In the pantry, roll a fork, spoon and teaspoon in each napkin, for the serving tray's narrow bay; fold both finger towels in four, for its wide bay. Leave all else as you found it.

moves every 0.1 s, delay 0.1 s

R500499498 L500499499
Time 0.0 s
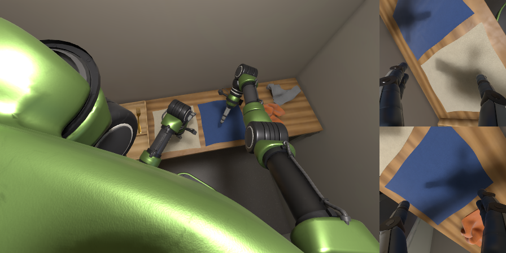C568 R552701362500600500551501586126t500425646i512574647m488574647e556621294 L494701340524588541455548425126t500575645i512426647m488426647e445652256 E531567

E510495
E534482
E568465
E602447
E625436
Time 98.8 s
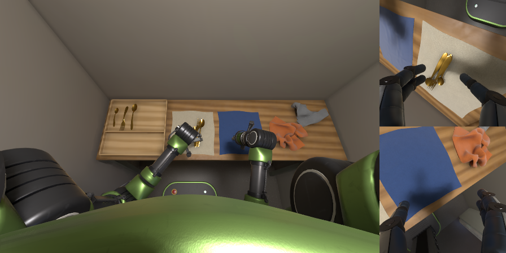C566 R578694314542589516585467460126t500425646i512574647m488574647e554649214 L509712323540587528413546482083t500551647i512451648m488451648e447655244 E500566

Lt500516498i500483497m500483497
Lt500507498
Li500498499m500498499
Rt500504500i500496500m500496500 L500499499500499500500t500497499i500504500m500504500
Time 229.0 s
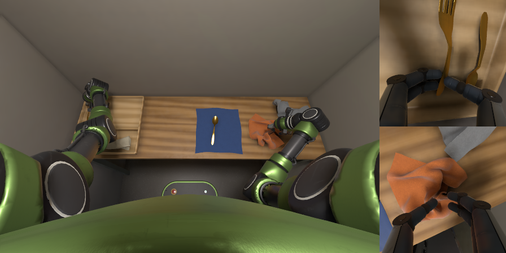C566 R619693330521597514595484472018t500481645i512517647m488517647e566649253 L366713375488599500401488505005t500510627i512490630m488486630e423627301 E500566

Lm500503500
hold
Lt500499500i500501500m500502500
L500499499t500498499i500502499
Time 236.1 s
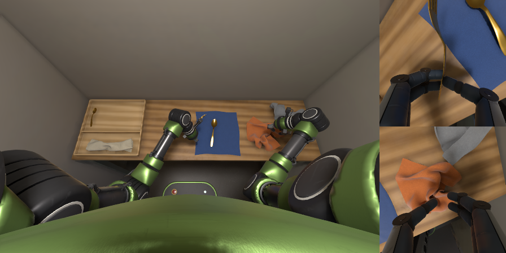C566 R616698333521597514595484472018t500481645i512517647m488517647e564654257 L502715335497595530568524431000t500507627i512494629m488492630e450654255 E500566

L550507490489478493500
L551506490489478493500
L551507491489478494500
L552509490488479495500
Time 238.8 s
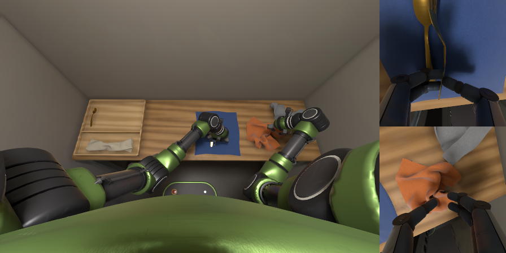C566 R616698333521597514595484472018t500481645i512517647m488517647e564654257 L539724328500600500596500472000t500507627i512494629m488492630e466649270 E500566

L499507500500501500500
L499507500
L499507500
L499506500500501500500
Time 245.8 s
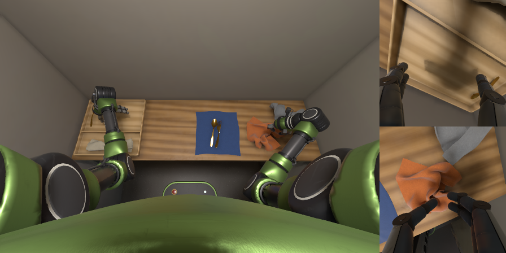C566 R616698333521597514595484472018t500481645i512517647m488517647e564654257 L391708360503598517407509464126t500575646i512426647m488426647e436650276 E500566

L447509507490523504500
L448511507491522504500
L456516505493518503500
L466520503495513502500
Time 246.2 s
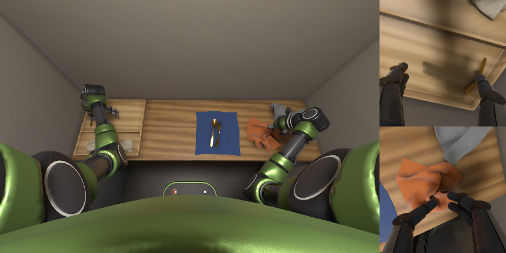C566 R616698333521597514595484472018t500481645i512517647m488517647e564654256 L374711363503600505401503488126t500575646i512426647m488426647e428645284 E500566

L480516501497508502500
hold
L497503499
hold
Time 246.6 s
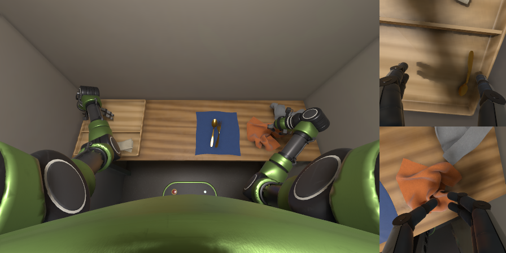C566 R616698333521597514595484472018t500481645i512517647m488517647e565654256 L366716363501600500400501500126t500575646i512426647m488426647e424642289 E500566

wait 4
L501499499
hold
hold
hold
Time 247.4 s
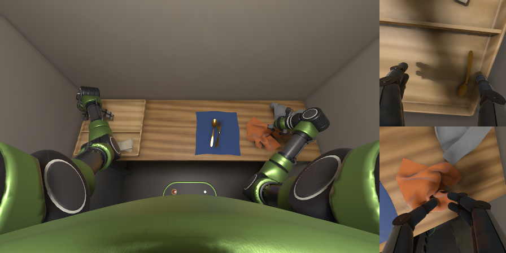C566 R616698333521597514595484472018t500481645i512517647m488517647e565654256 L366717363500600500400500501126t500575646i512426647m488426647e423642289 E500566

hold
L500502499
L500504499
L500506499
L500506499
L500507499
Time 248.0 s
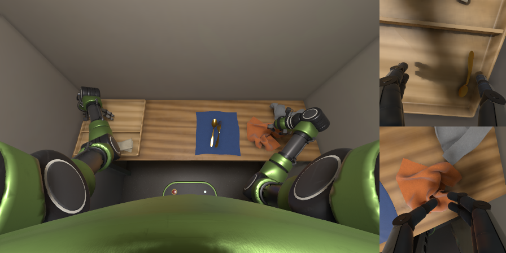C566 R616698333521597514595484472018t500481645i512517647m488517647e564654256 L366718363500600500400500501126t500575646i512426647m488426647e423642289 E500566

L500507499
L500507499
L500507499
L500507500
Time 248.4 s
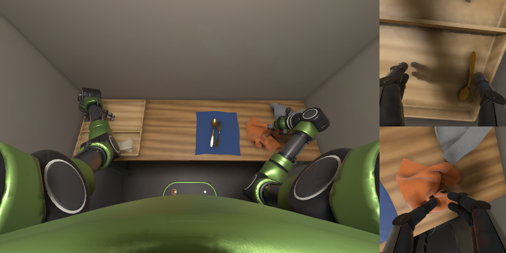C566 R616698333521597514595484472018t500481645i512517647m488517647e564654256 L366720363501600500400501501126t500575646i512426647m488426647e423641290 E500566

L500507499
L500507499
L499506498
L499504499
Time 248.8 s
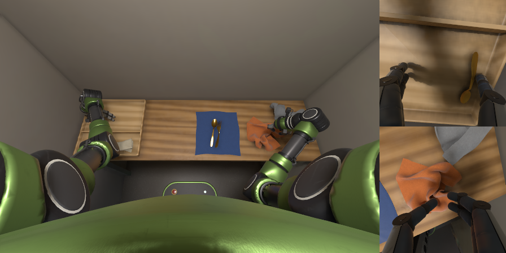C566 R616698333521597514595484472018t500481645i512517647m488517647e564654256 L366723364501600500400501501126t500575646i512426647m488426647e422640291 E500566

hold
hold
hold
L503499499
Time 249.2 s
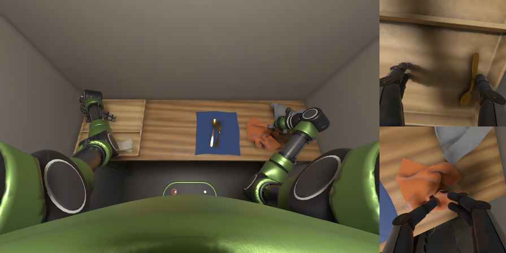C566 R616698333521597514595484472018t500481645i512517647m488517647e564654256 L365724364500600500400500501126t500575646i512426647m488426647e422640291 E500566

L506499499
L510499498
L513498498
L516498498
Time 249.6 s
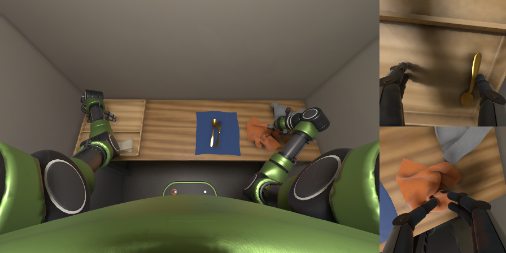C566 R616698333521597514595484472018t500481645i512517647m488517647e565654256 L367724363500600500400500501126t500575646i512426647m488426647e423640291 E500566

L517499499
L517499499
L515499499
L515499498
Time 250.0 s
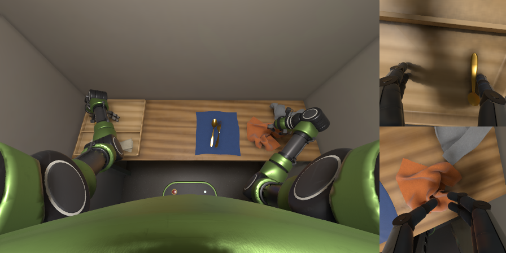C566 R616698333521597514595484472018t500481645i512517647m488517647e564654256 L372723363500600500400500501126t500575646i512426647m488426647e426642289 E500566

L515499497
L513499498
L511499498
hold
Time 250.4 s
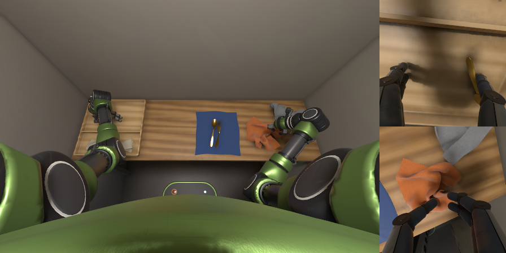C566 R616698333521597514595484472018t500481645i512517647m488517647e564654256 L376723363500600500400500501126t500575646i512426647m488426647e428644287 E500566

hold
hold
hold
L498496499500497500500
L495493499500494500500
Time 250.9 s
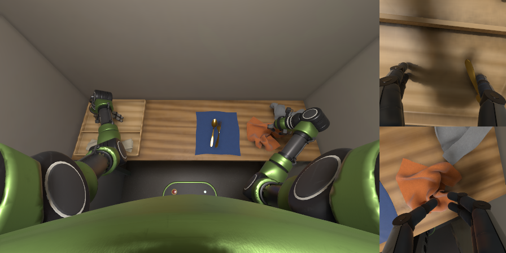C566 R616698333521597514595484472018t500481645i512517647m488517647e564654256 L378723363500600500400500501126t500575646i512426647m488426647e429644286 E500566

L490487498500490500500
L487484498500488500500
L487484497500488500500
L489486497500490500500
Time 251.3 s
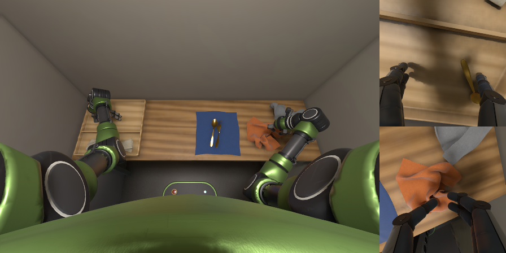C566 R616698333521597514595484472018t500481645i512517647m488517647e564654256 L375721363500600500400500492126t500575646i512426647m488426647e428643288 E500566

hold
hold
hold
L500499499500499500500
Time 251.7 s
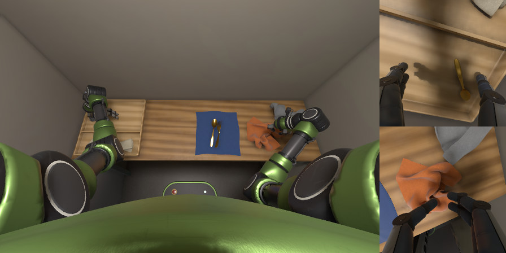C566 R616698333521597514595484472018t500481645i512517647m488517647e565654256 L373717362500600500401500484126t500575646i512426647m488426647e426643289 E500566

hold
hold
hold
L499499498500498500500t500492500i500508500m500509500
L496500498500496501500t500488500i500512500m500512500
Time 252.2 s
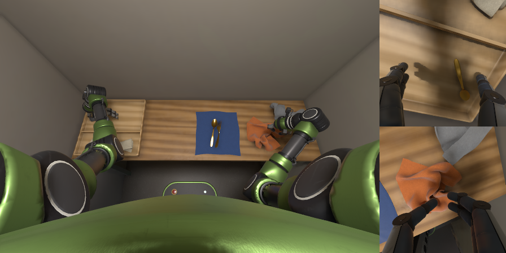C566 R616698333521597514595484472018t500481645i512517647m488517647e564654256 L373717362500600500402500483126t500575646i512426647m488426647e426642289 E500566

L493501497499492502500i500511499m500511499
L490502497499489504500t500490499i500510499m500510499
L488502496498487504500t500490500i500511500m500511500
L487502496498486505500t500489500i500512500m500512500
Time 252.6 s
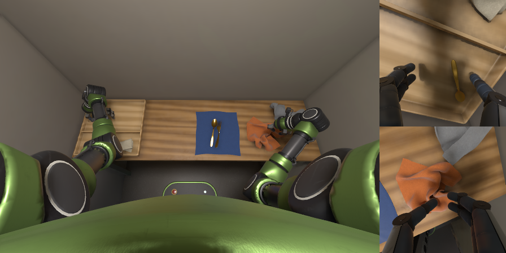C566 R616698333521597514595484472018t500481645i512517647m488517647e564654256 L370718362498600499403498475103t500561646i512441646m488441647e425641291 E500566

L487503496498485505500t500489500i500512500m500512500
L488503496499486505500t500489500i500512497m500512497
L490502496499488504500t500489495i500512492m500512492
L493501496499490503500t500489490i500513486m500513486
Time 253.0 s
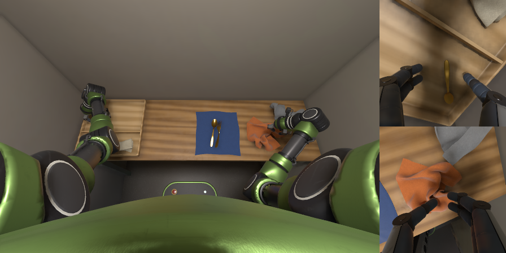C566 R616698333521597514595484472018t500481645i512517647m488517647e564654256 L366719361493600497409493460074t500547646i512456645m488456645e423638295 E500566

Lt500487484i500512487m500511487
Lt500489487i500511491m500510491
Lt500489492i500510496m500510496
Lt500489498i500506499m500510499
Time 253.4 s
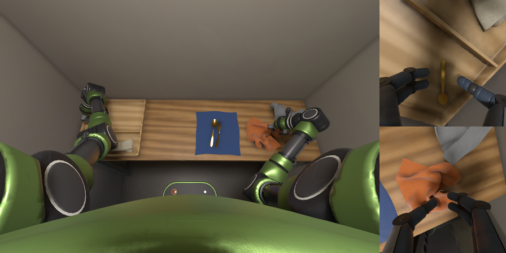C566 R616698333521597514595484472018t500481645i512517647m488517647e564654256 L365719360492600496412490454044t500532630i512471631m488471631e421636298 E500566

L500499499t500495500i500505500m500505500
Lt500495500i500504500m500504500
Lt500499500i500501500m500501500
Lt500498500i500502500m500502500
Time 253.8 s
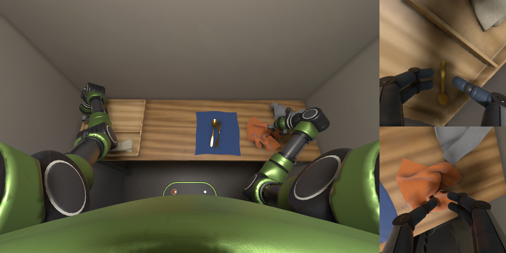C566 R616698333521597514595484472018t500481645i512517647m488517647e564654256 L365719360492600495412490454030t500524630i512478631m488478631e421636298 E500566

L500501499500499500500t500498500
L500503498
L499505498500498500500t500498499m500501499
L499506498t500499500i500501500m500501500
L499506498501498500500m500500501
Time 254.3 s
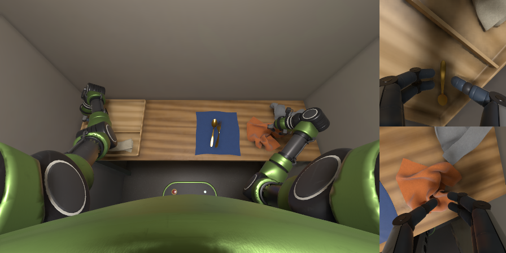C566 R616698333521597514595484472018t500481645i512517647m488517647e564654256 L365720360492600495412490453026t500522629i512479631m488480630e421635298 E500566

L500506499501498500500m500500501
L500507498501497499500
L500507499
L500507498500497499500
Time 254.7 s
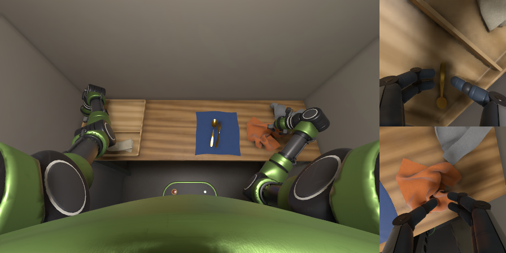C566 R616698333521597514595484472018t500481645i512517647m488517647e564654256 L364723360492600496413491451025t500522629i512480630m488480631e420634300 E500566

L500506499
L500506499500498500500
L500506498500498500500
L500506498
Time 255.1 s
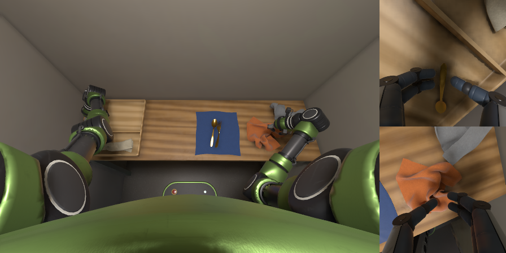C566 R616698333521597514595484472018t500481645i512517647m488517647e564654256 L364725360493600495415492449025t500522629i512480630m488480631e418631302 E500566

L500506498501498500500
L500505498501498500500
hold
hold
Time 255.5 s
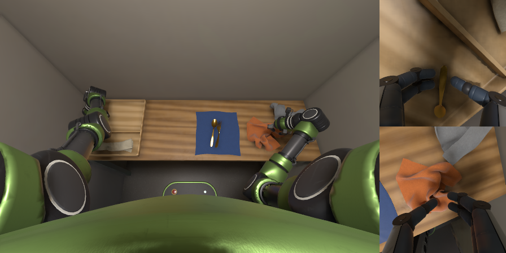C566 R616698333521597514595484472018t500481645i512517647m488517647e564654256 L364727359493600496416492447025t500522629i512480630m488480631e417629305 E500566

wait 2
L501499498
hold
Lt500495500i500505500m500506499
hold
Lt500495500i500505500
